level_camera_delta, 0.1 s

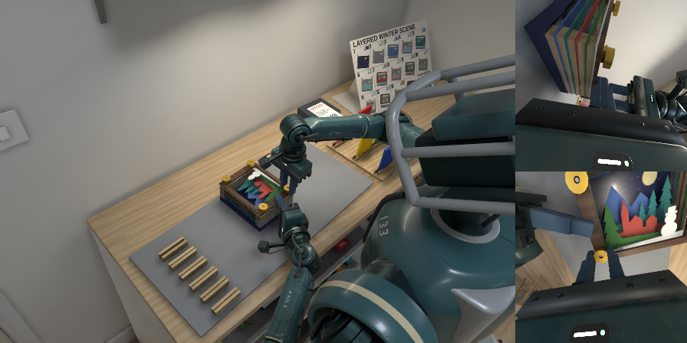R 109 795 770, 0 100 0, -68 0 73, 22. L 81 800 728, -28 5 96, -1 -100 5, 0. Base. Camera 1694, 2 69 72, 100 -3 0

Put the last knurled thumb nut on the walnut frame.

R500501500500500500478 L499507500498500499501
